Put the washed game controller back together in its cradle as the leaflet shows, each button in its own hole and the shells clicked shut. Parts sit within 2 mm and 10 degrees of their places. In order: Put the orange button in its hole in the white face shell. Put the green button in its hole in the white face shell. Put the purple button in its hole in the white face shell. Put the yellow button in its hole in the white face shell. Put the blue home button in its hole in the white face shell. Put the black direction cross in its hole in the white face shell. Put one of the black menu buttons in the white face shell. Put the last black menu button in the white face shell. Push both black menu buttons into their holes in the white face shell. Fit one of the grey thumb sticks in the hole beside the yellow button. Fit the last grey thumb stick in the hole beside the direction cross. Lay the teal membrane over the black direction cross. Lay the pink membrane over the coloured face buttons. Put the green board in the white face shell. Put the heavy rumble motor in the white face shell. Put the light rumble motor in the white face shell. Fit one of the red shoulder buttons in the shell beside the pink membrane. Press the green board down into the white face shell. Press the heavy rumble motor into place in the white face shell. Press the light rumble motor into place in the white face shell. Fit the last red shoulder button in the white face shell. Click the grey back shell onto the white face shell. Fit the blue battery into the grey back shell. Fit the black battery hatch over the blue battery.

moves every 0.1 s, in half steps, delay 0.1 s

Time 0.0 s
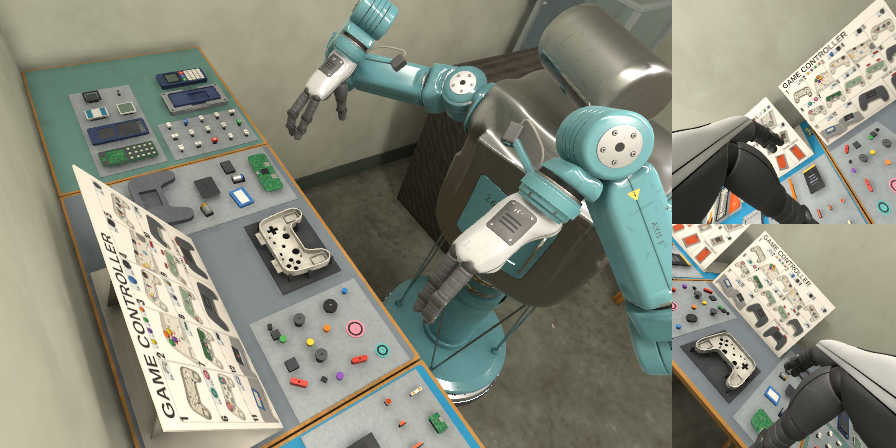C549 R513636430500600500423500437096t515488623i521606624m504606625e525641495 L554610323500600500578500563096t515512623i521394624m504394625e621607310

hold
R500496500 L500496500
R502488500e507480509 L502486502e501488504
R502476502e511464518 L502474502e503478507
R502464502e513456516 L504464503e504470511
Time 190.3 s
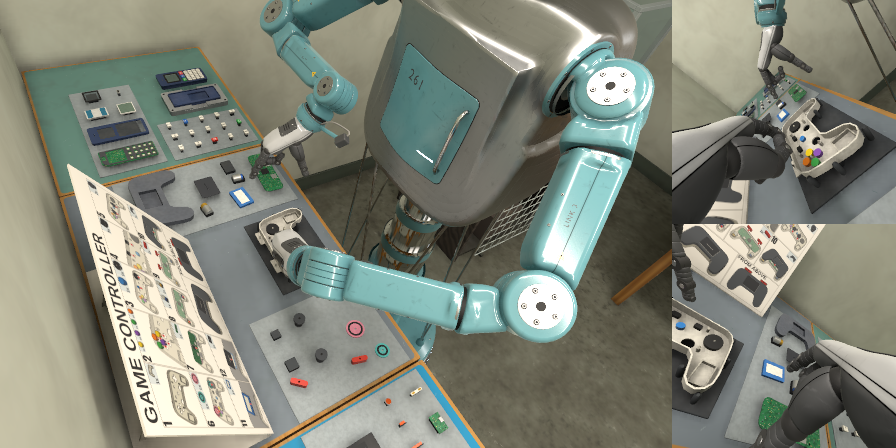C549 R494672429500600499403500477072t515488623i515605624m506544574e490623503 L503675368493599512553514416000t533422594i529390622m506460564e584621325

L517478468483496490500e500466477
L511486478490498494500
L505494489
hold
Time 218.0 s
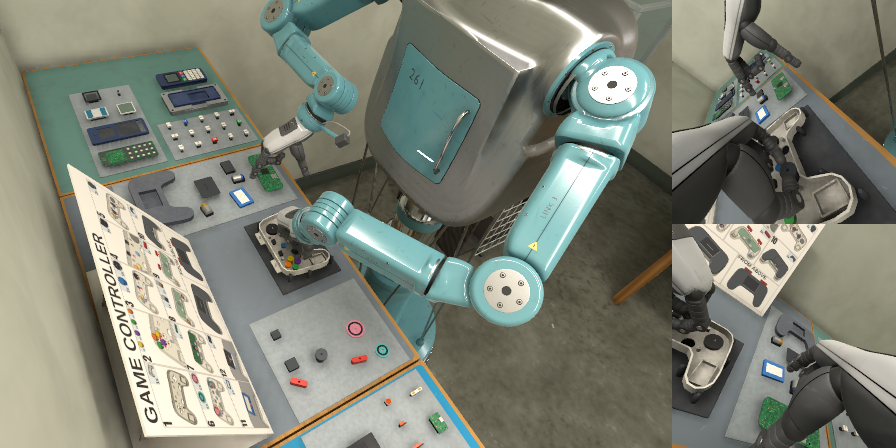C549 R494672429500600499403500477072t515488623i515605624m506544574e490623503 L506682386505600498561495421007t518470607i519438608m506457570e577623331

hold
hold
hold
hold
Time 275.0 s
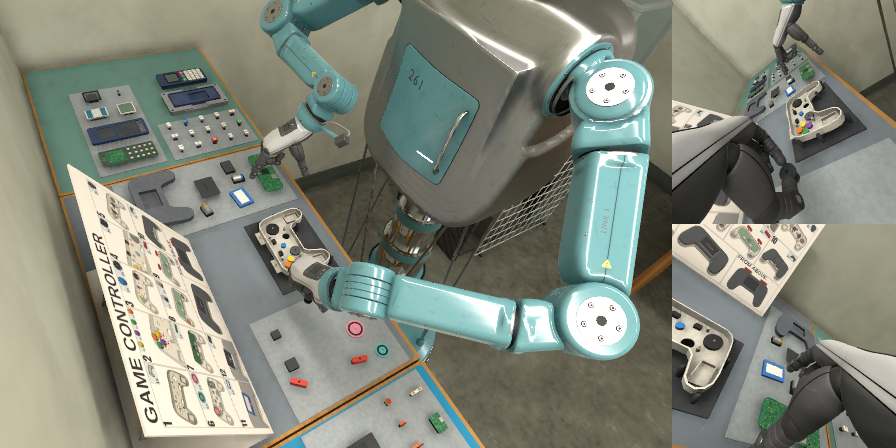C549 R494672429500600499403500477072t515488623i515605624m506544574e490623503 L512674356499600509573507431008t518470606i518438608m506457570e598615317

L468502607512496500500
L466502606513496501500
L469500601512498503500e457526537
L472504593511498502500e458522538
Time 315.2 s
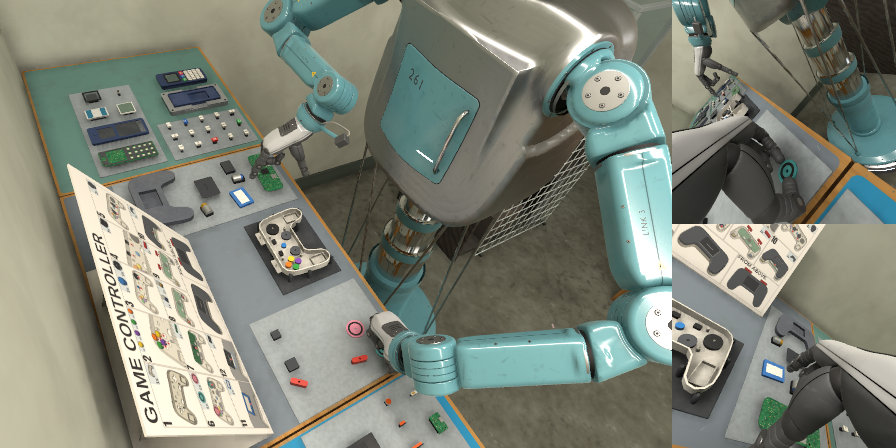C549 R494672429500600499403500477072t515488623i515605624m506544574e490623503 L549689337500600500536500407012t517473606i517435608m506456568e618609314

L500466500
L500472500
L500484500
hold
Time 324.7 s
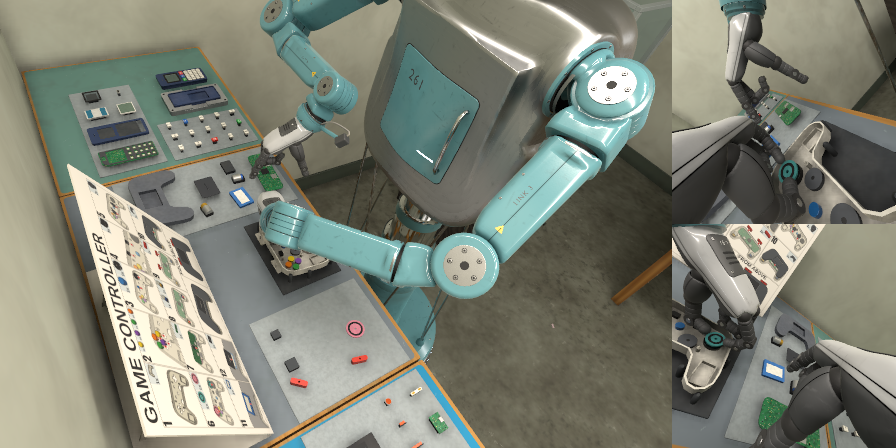C549 R494672429500600499403500477072t515488623i515605624m506544574e490623503 L493683399494598517536518408012t517473607i518435608m506456568e566625343

Lt500502500i500496500m500500503
Lm500500504
Lt500500499i499498499m500500505
hold
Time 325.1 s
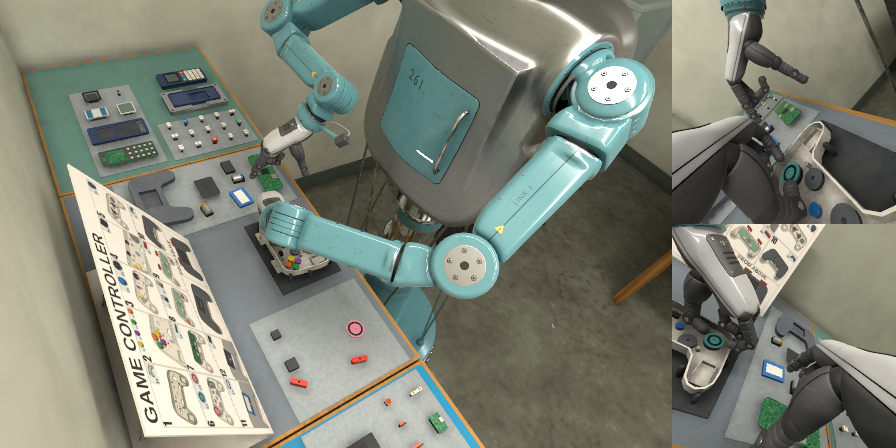C549 R494672429500600499403500477072t515488623i515605624m506544574e490623503 L493683399494598517536518408017t517476607i518431608m506457571e566625343

Lm500500502
L502496497
L507482488
L519472472498500499500
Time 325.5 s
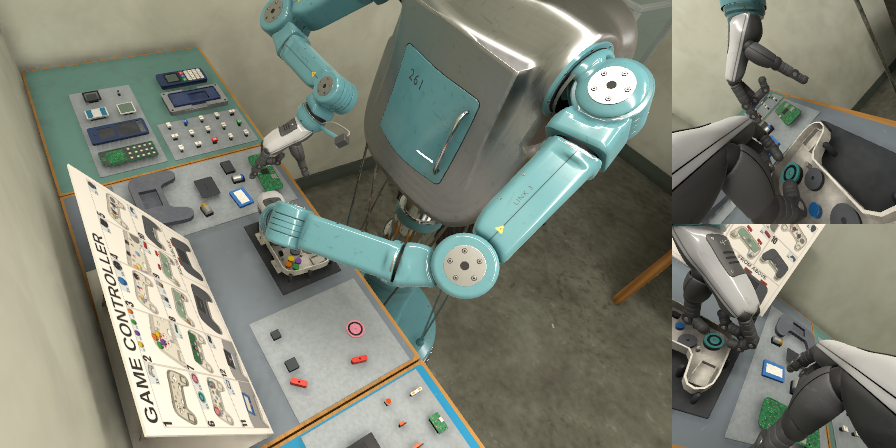C549 R494672429500600499403500477072t515488623i515605624m506544574e490623503 L493683399494598517536518408017t517476606i517430607m506457574e566625342

L542476446497498498500
L559486423495494497500e561482434
L566494414493494496500
L568498412491494495500
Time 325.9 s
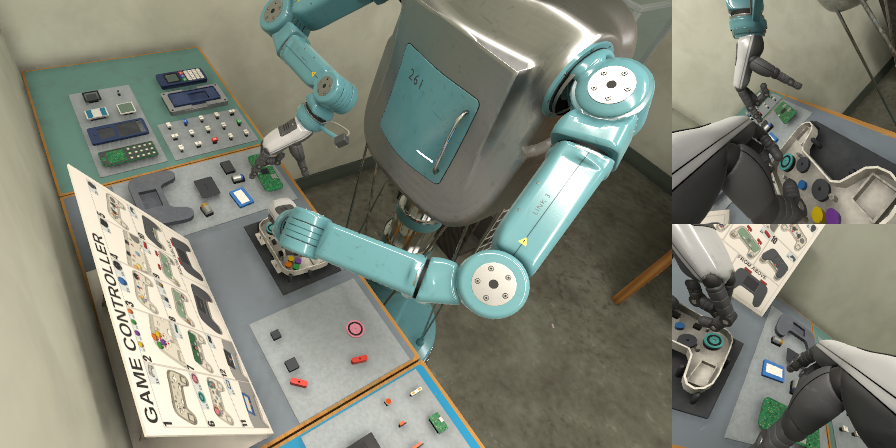C549 R494672429500600499403500477072t515488623i515605624m506544574e490623503 L501678388494599514538515409017t517476606i517430607m506457574e575622332

L566502414493492493500
L565502413493492496500
L568502412493494496500
L568502412491494495500
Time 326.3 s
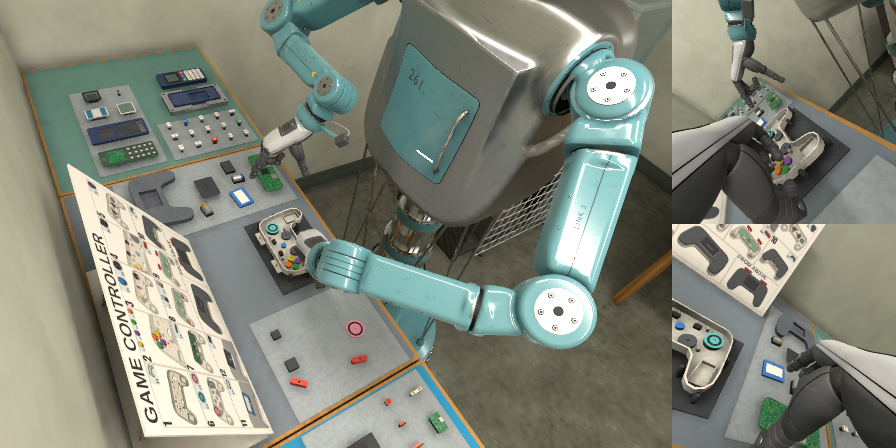C549 R494672429500600499403500477072t515488623i515605624m506544574e490623503 L515678369497600508543508410017t517476606i517430607m506457574e591618321

L564504415491494495500e563466470
L556510424493494496500e554470477
L545518438495496497500
L532526459
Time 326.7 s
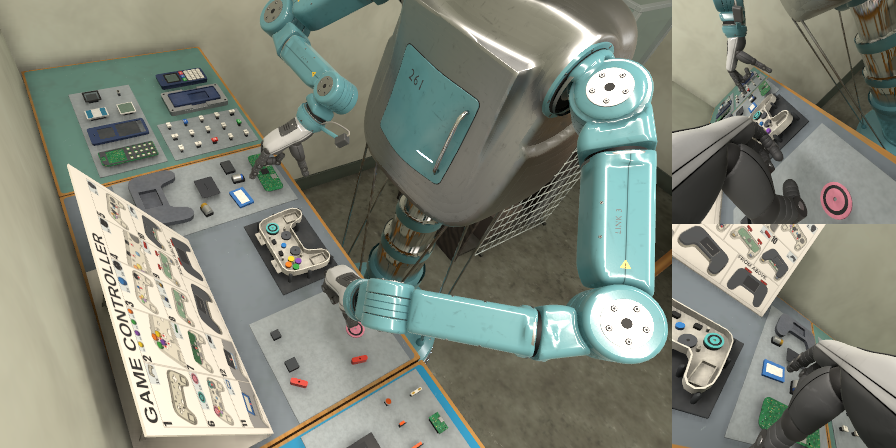C549 R494672429500600499403500477072t515488623i515605624m506544574e490623503 L529679350499600502548502412017t517476606i517430607m506457574e605612315

L517526480
L506522494
hold
hold
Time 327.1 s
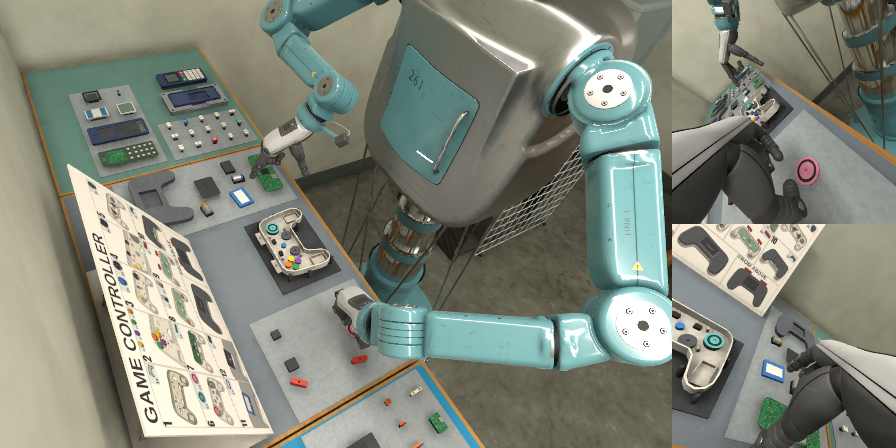C549 R494672429500600499403500477072t515488623i515605624m506544574e490623503 L534684345500600501548501412017t517476606i517430607m506457574e609612315

hold
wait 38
Lt500503500i500497500
Lt499506500i499494500
hold
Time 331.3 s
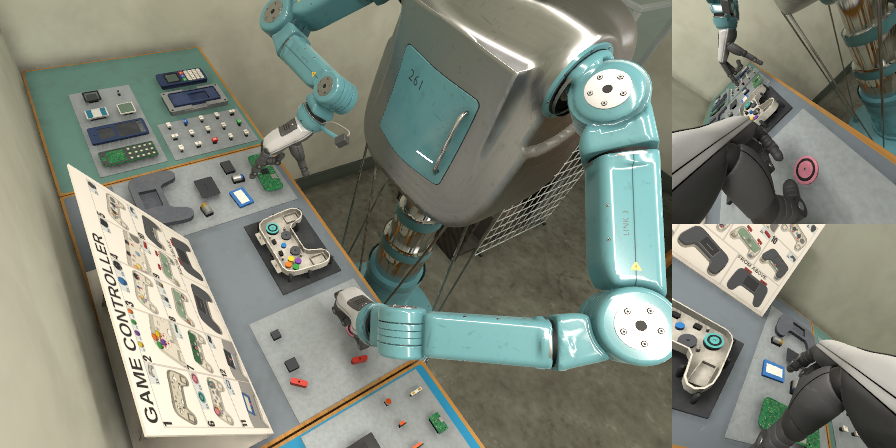C549 R494672429500600499403500477072t515488623i515605624m506544574e490623503 L534685345500600501548500412018t517476606i517430607m506457574e609612315

hold
L502502501
L510510506
L519520511
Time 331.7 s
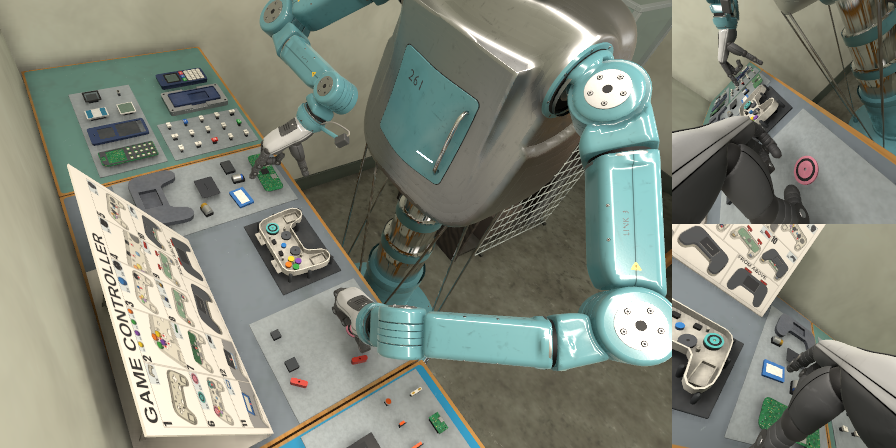C549 R494672429500600499403500477072t515488623i515605624m506544574e490623503 L534685345500600501548500412026t516481606i516425607m506457574e609612315

L517524510500498500500
L509520505
L504516500
L500512500
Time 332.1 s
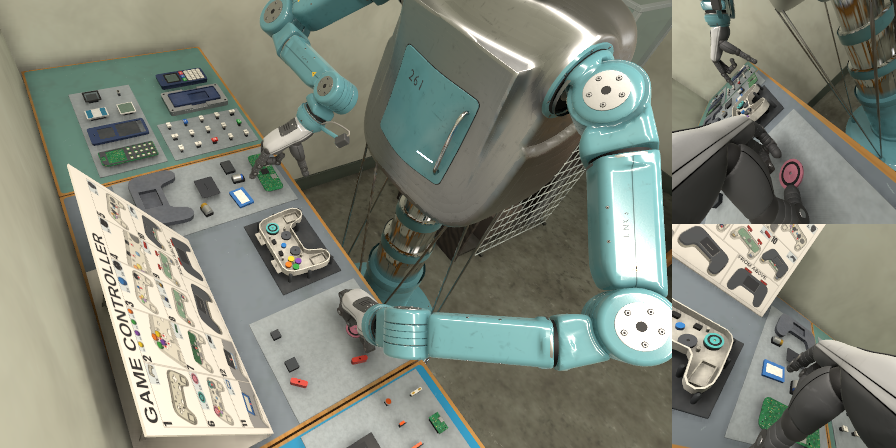C549 R494672429500600499403500477072t515488623i515605624m506544574e490623503 L537689347500600501549500413026t516481606i516425607m506457574e611613315

L500506500
hold
hold
Lt500497500i500503501
Lt501495500i501504501
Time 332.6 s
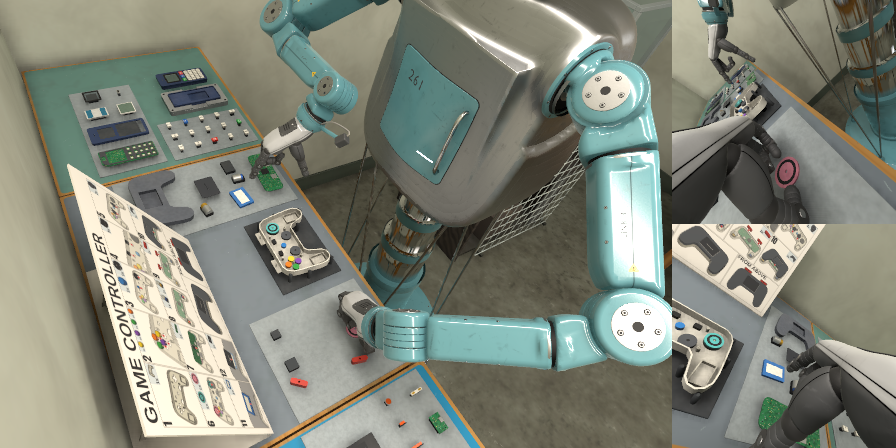C549 R494672429500600499403500477072t515488623i515605624m506544574e490623503 L537691347500600501549501413026t516481606i516425607m506457574e610614316

L500502500i501505500
Li500505500
Lt500499500i500505500
Li500505500
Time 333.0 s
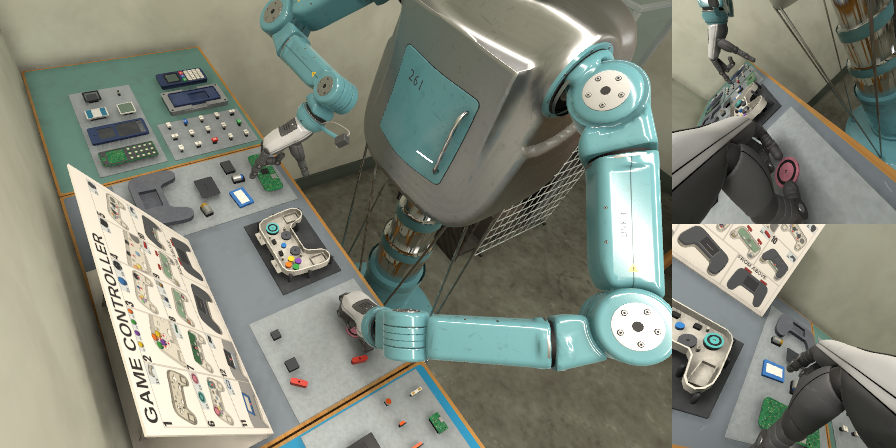C549 R494672429500600499403500477072t515488623i515605624m506544574e490623503 L537691347500600501549501413019t517477606i517430607m506457574e610614316

L500500500t500501500i500501500
L500494500t500499499m500500498
L500484500m500500497
L500470500t500497499i500502499m500500497
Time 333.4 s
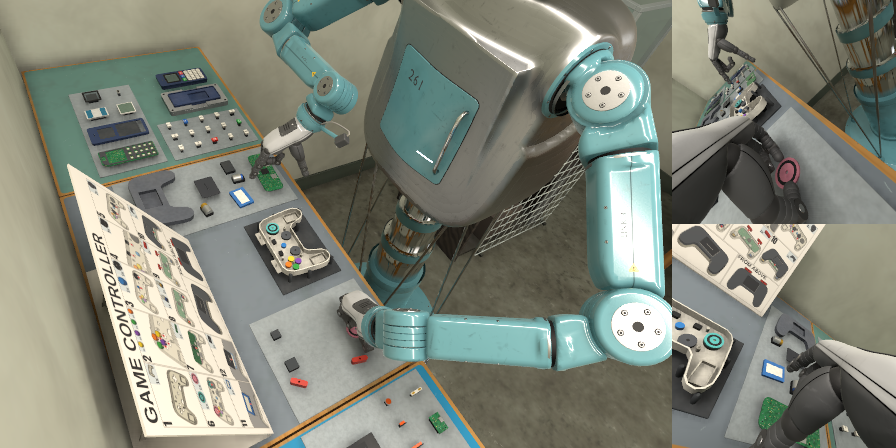C549 R494672429500600499403500477072t515488623i515605624m506544574e490623503 L537690347500600501549500413018t517477606i517432608m506457573e610614316

L500462500t500498500m500500497
L500468500
L500480500m500500498
L500490500
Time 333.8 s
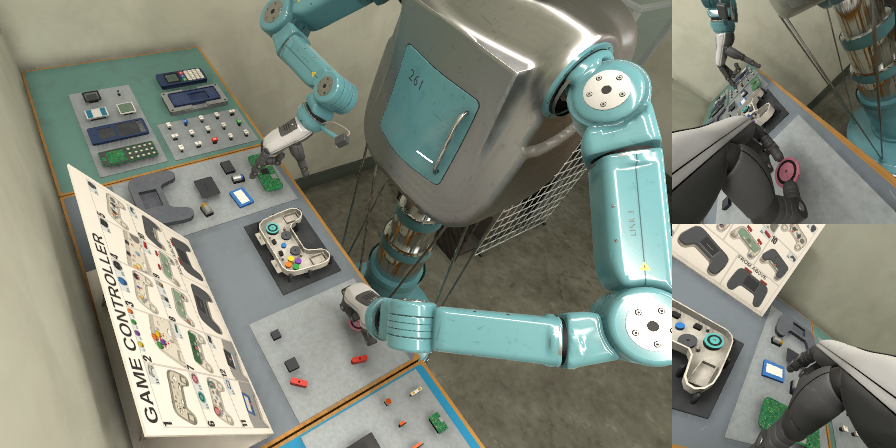C549 R494672429500600499403500477072t515488623i515605624m506544574e490623503 L537683347500600500549500413018t517476607i517431608m506456570e612611314

hold
hold
hold
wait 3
L490490508
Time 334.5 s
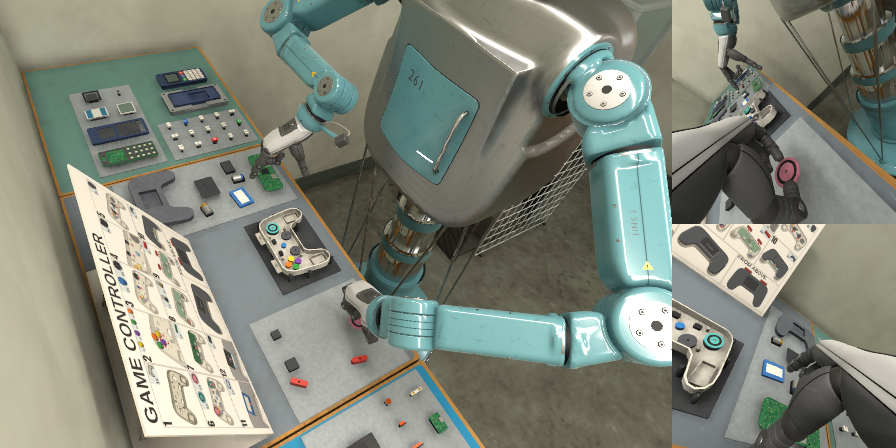C549 R494672429500600499403500477072t515488623i515605624m506544574e490623503 L537682347500600501549500413018t517476607i517431608m506457569e612610314

L478482521498500499500
L456482541496496495500
L440490560494492491500
L427494570491490492500e413520520
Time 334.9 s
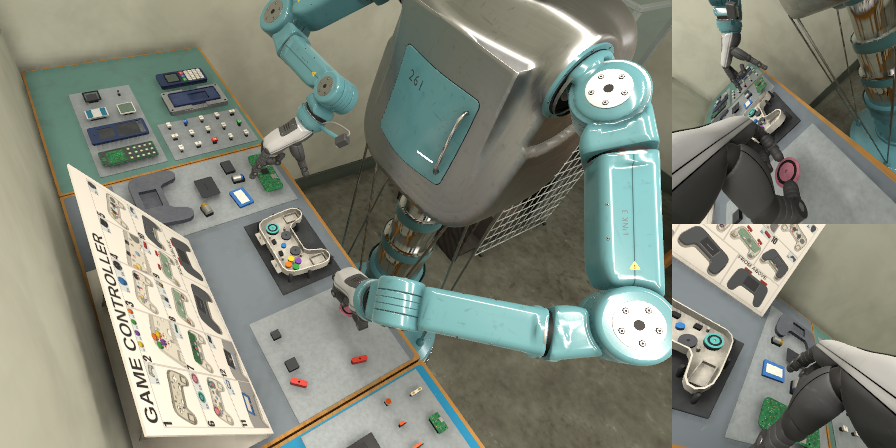C549 R494672429500600499403500477072t515488623i515605624m506544574e490623503 L531679353503600499551498414018t517476607i517431608m506457569e607611314

L424498575489488491500
L424500575489488491500
L429502574491490492500
L439506561493492493500
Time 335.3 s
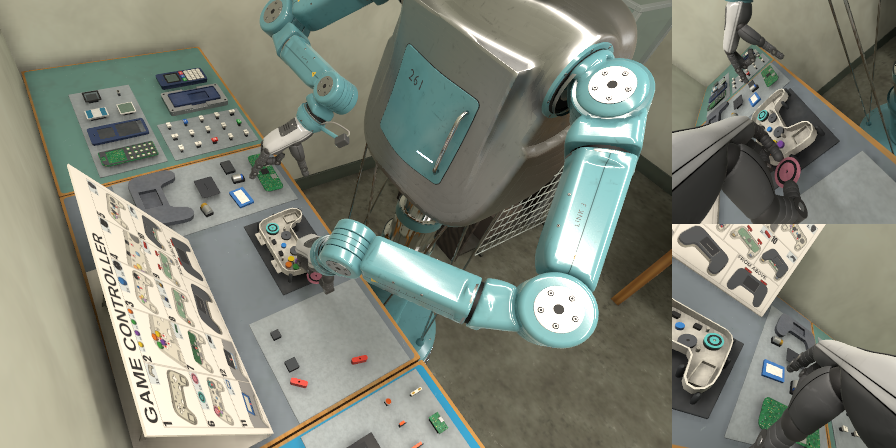C549 R494672429500600499403500477072t515488623i515605624m506544574e490623503 L515679369510599492557487419018t517476607i517431608m506457569e587616321

L452510548495494497500
L471512529
L486512512
L495508504500500500500
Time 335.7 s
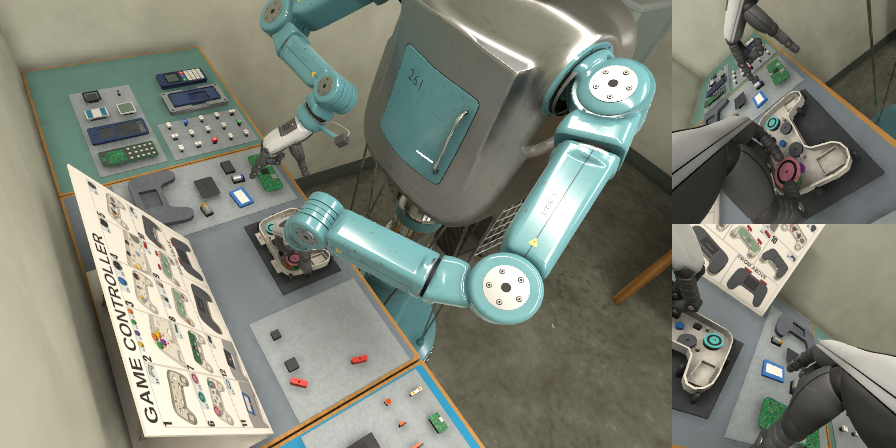C549 R494672429500600499403500477072t515488623i515605624m506544574e490623503 L506681378513599489559483421018t517476607i517431608m506457569e574619329

hold
hold
L500500500
hold
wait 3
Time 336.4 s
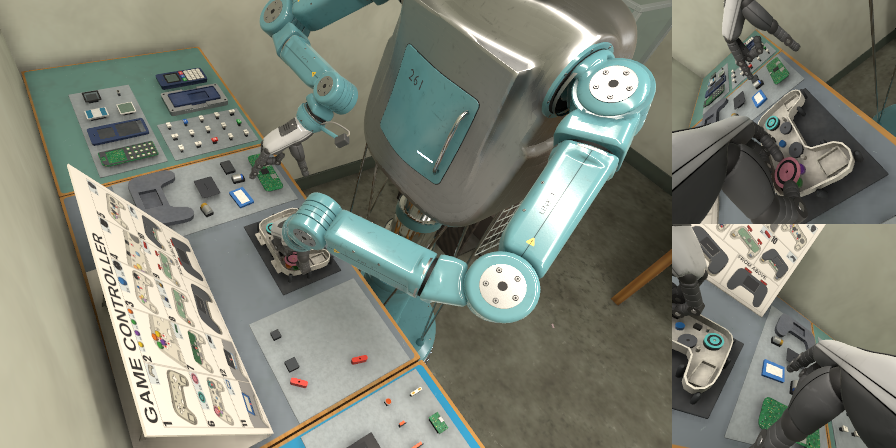C549 R494672429500600499403500477072t515488623i515605624m506544574e490623503 L506682378513598489559483421018t517476607i517431608m506457569e574620330

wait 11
L500504500501500498500
L498508499502498497500
L498508499
L501506498
hold
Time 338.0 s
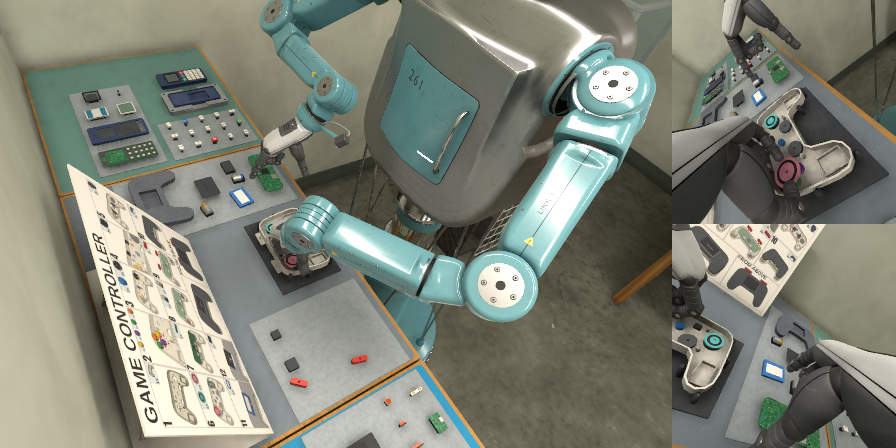C549 R494672429500600499403500477072t515488623i515605624m506544574e490623503 L505683378515598490560483422018t517476607i517431608m506457569e573620330

L500502500
hold
L500500500
hold
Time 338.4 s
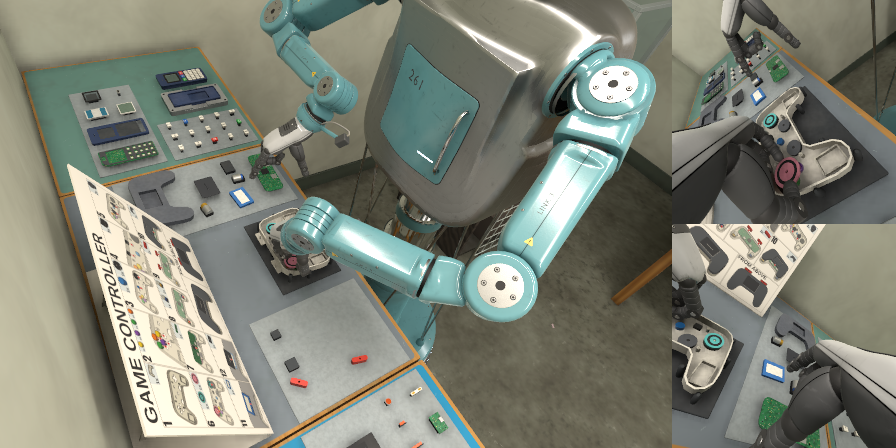C549 R494672429500600499403500477072t515488623i515605624m506544574e490623503 L506684378515598490560483422018t517476607i517431608m506457569e573620331

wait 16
L502500501
hold
hold
hold
hold
hold
Lt500499500i500501500
Lt500501500i500499500
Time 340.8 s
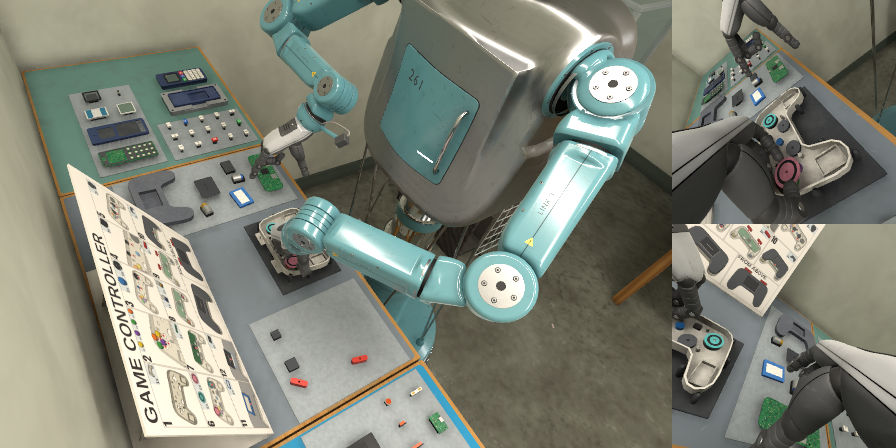C549 R494672429500600499403500477072t515488623i515605624m506544574e490623503 L506684378515598490560483422018t517476607i517431608m506457569e574620330

hold
Lt500502500i500498500
Lt500503500i500496500m500500503
Lm500500504
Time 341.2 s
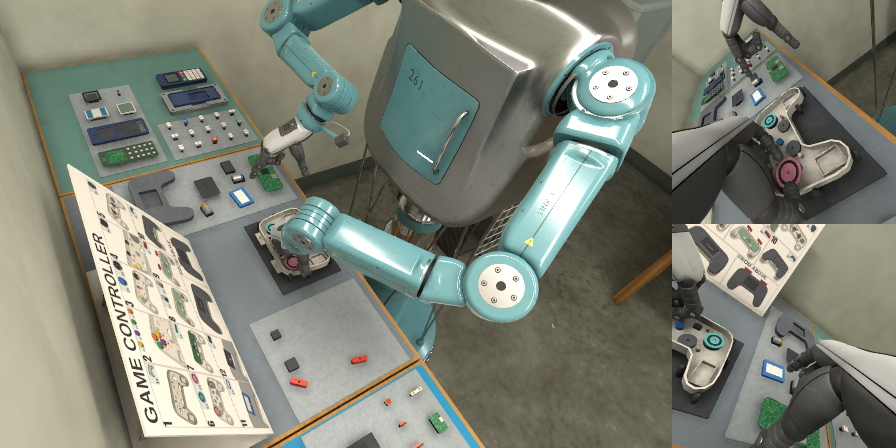C549 R494672429500600499403500477072t515488623i515605624m506544574e490623503 L506684378515598490560483422020t517478607i517430608m506457569e574620330

Lm500500504
Lm500500503
hold
hold
L500486500
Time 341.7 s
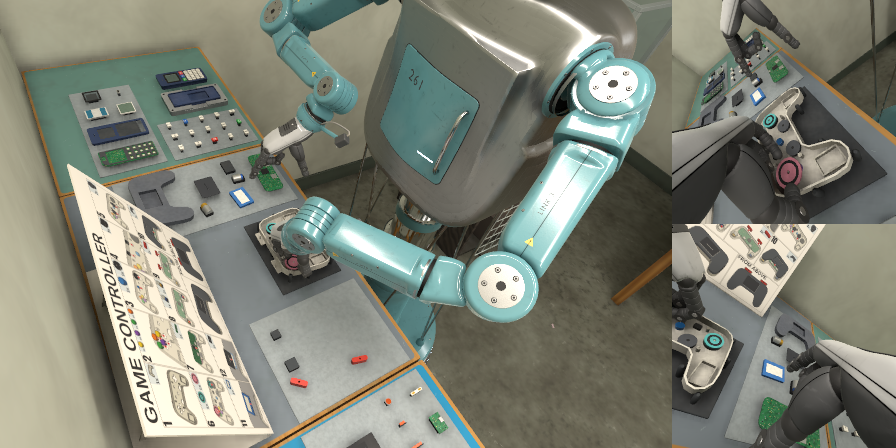C549 R494672429500600499403500477072t515488623i515605624m506544574e490623503 L506684378515598490560483422023t517480607i517427608m506457574e574620330

L502470501
L500456500
L500450500
L501456498
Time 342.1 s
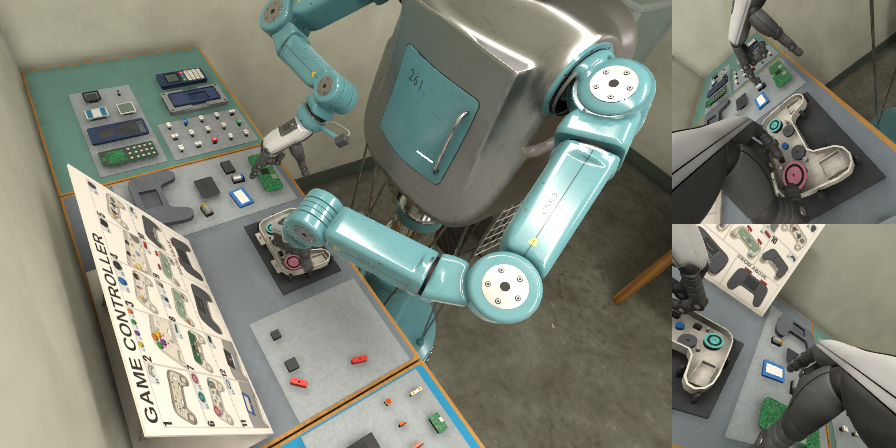C549 R494672429500600499403500477072t515488623i515605624m506544574e490623503 L506678378515598490560483422023t517480607i517427608m506457574e574618329

L501470498
L500484500
hold
hold
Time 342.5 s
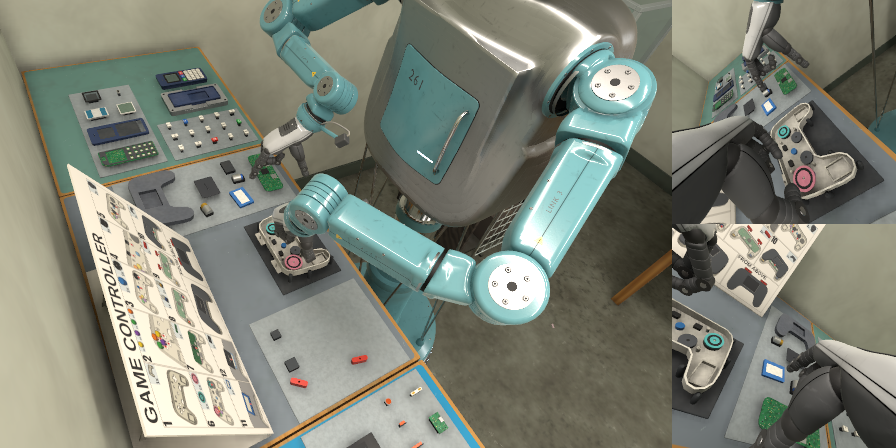C549 R494672429500600499403500477072t515488623i515605624m506544574e490623503 L506671378515598490560483422023t517480607i517427608m506457574e573616327

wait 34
Lt501499500i499499501
Lt518489503i499487506m500500510
Lt540470499i501462507m498483538
Lt547452487i504447498m497436549
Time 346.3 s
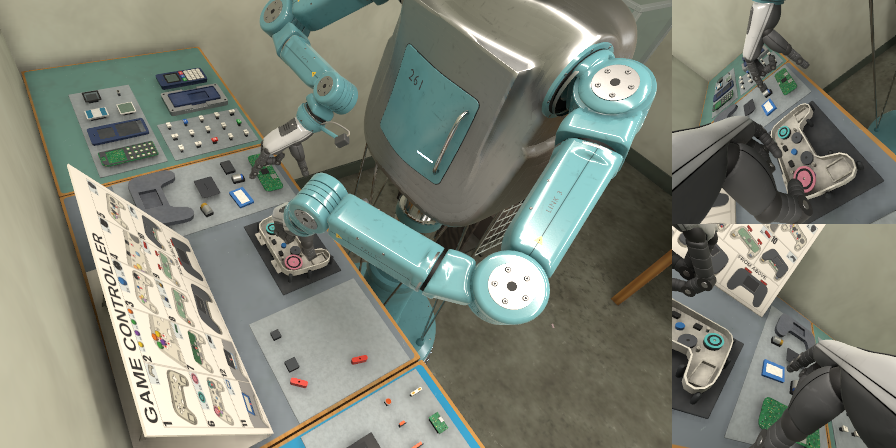C549 R494672429500600499403500477072t515488623i515605624m506544574e490623503 L506671378515598490560483422022t528474609i516418612m506457581e573616327

Lt531441472i509451487m498402523
Lt502443465i508472486m500410488
Lt489463477i506488491
Lt493484489i503495495m501489492
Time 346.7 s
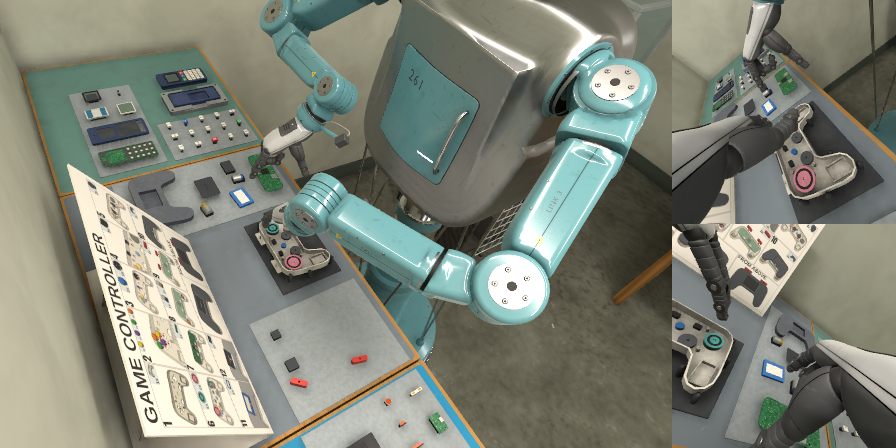C549 R494672429500600499403500477072t515488623i515605624m506544574e490623503 L506671378515598490560483422033t568407580i524363603m504356611e573616327

Lt493498502i502502502m501514510
Lt494508511i503510509m501563521
Lt485515516i502523518m501600489
Lt476519515i502526517m501586447
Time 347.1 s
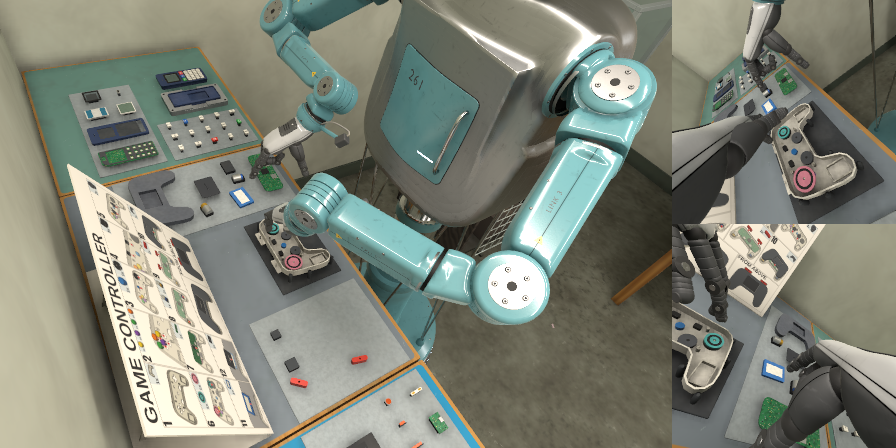C549 R494672429500600499403500477072t515488623i515605624m506544574e490623503 L506671378515598490560483422009t558405583i528367607m505394626e573616327

Lt476513509i500518511m501544444
Lt482506502i500508504
Lt489506501i500503501
Lt497507496m500499494
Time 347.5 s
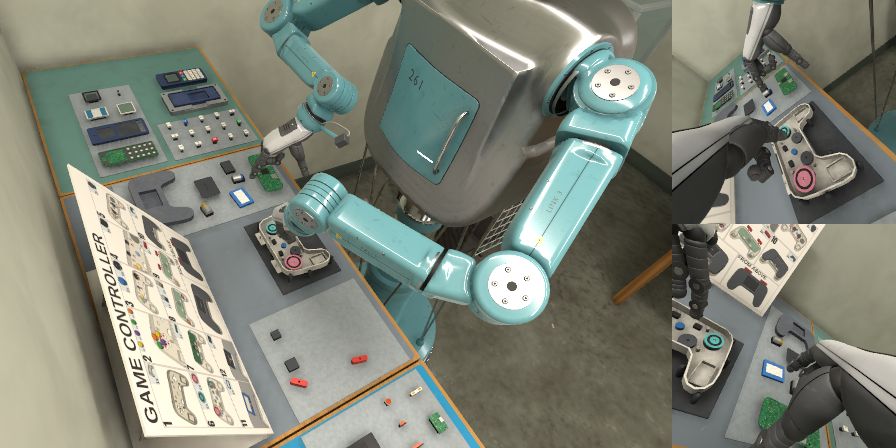C549 R494672429500600499403500477072t515488623i515605624m506544574e490623503 L506671378515598490560483422000t533409598i529389621m505461569e573616327

L501500498t499510499
L507502493504500505500t499506501
L516506486512500512500t499503500
L521512480519500519500
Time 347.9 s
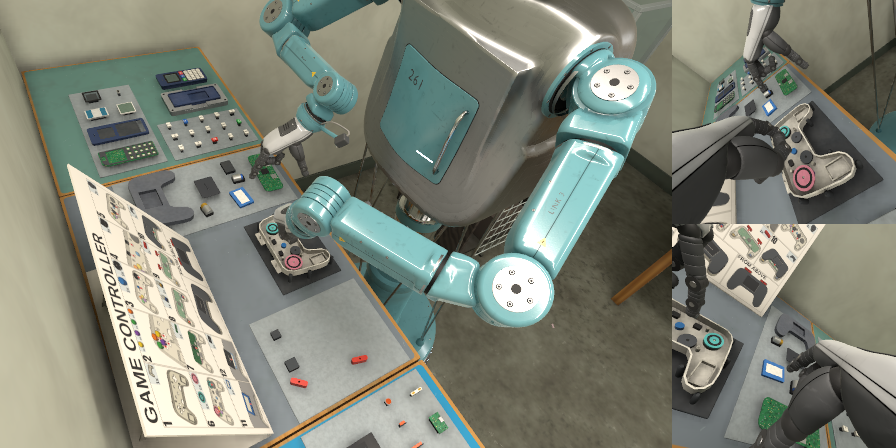C549 R494672429500600499403500477072t515488623i515605624m506544574e490623503 L507671377512599492560486421000t533421595i529390621m505459564e575616326

L524516480522500521500
L524520480524500522500
L520524482525500525500
L517530484521500522500
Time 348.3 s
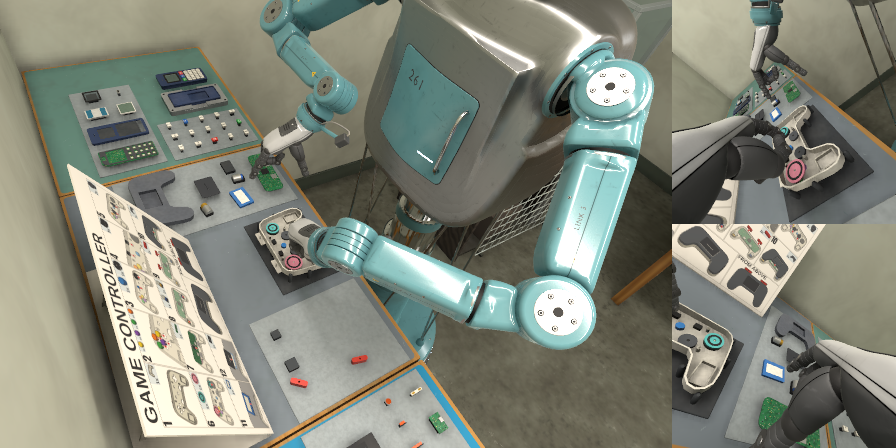C549 R494672429500600499403500477072t515488623i515605624m506544574e490623503 L511675373496600509560509421000t533422595i529390621m505459564e589619322

L511534486517498518500e537514504
L505532491510498511500
L504524498
L502512501
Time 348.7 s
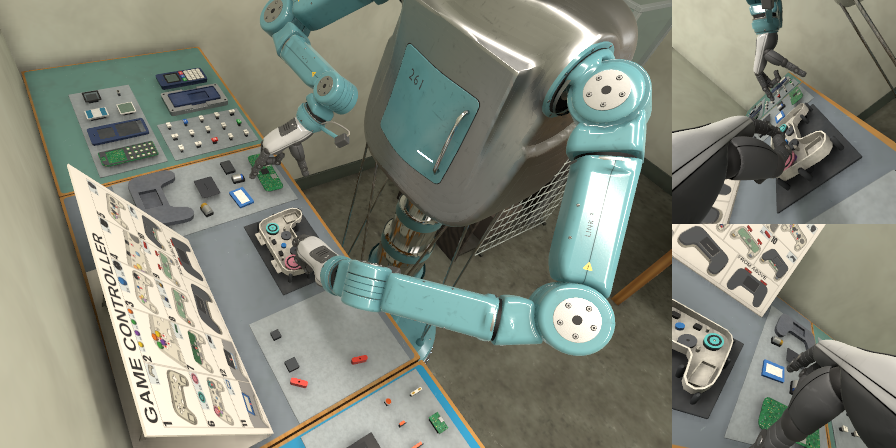C549 R494672429500600499403500477072t515488623i515605624m506544574e490623503 L513681371485597519559524423000t533422595i529390621m505460564e598622323

hold
L500502500
hold
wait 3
L500506500
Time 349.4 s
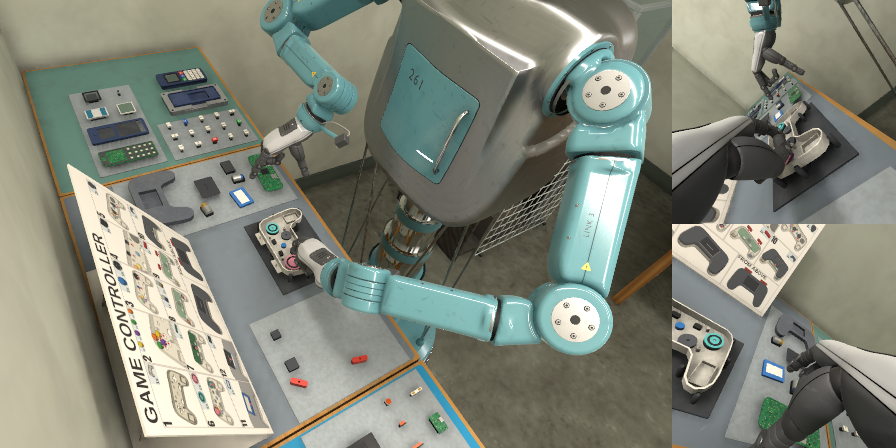C549 R494672429500600499403500477072t515488623i515605624m506544574e490623503 L513682371485597519559524423000t533422595i529390621m505460564e598623323

L502512501
L502512501
L500508500
L498506499
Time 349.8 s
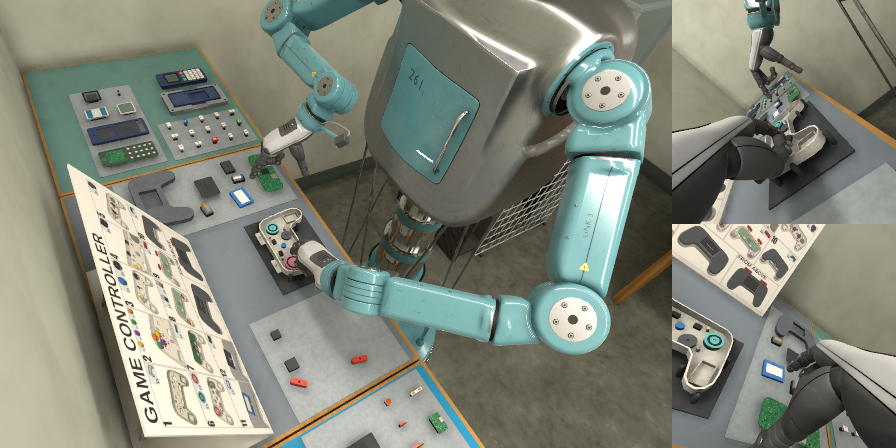C549 R494672429500600499403500477072t515488623i515605624m506544574e490623503 L513684371485597519559524423000t533422595i529390621m505460564e598624324

L500506500
hold
L502502501
hold
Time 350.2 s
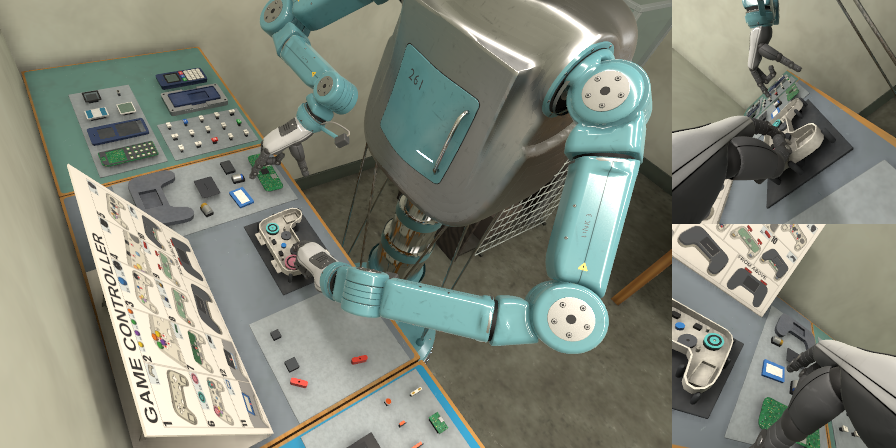C549 R494672429500600499403500477072t515488623i515605624m506544574e490623503 L513685371485597519559524423000t533422595i529390621m505460564e598624324

hold
L500496500
L500490500i500501500
L500476500
L501464498
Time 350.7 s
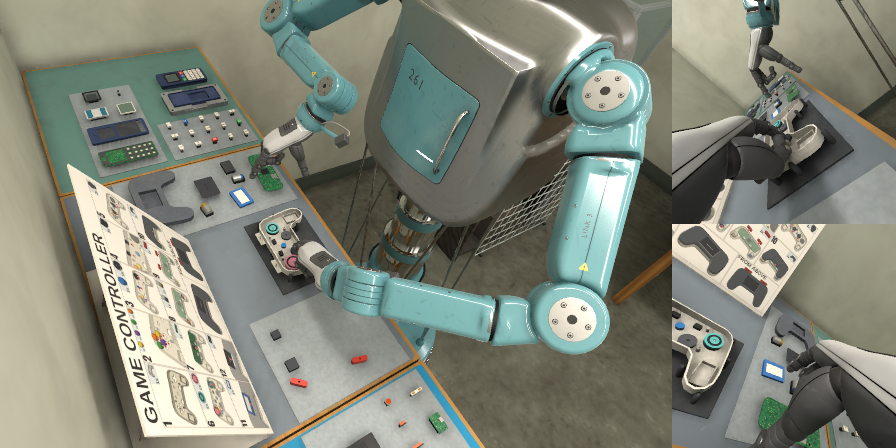C549 R494672429500600499403500477072t515488623i515605624m506544574e490623503 L513684372485597519559524423000t533422595i529390621m505460564e598624324

L499454497
L497450501
L497460501
L500474500
